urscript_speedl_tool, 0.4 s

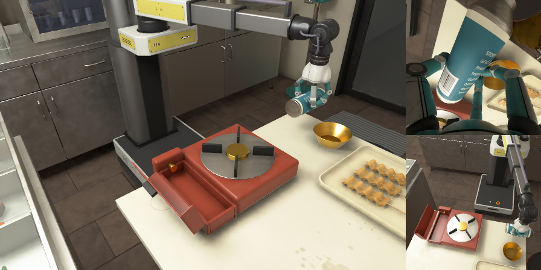R 363 517 933, 0 100 0, 60 0 -80, 50, tips 0 -55 146, 11 19 141, -10 19 140. Camera 623, -2 57 82, 100 4 0

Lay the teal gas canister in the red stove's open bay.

speedl(in_tool([0.002, -0.002, -0.100, 0.00, 0.00, 0.00]), a=5)
rq_move(193)
set_thumb([0.000, 0.000, 0.000])
set_index([0.002, -0.003, 0.001])
set_middle([-0.003, -0.003, 0.000])
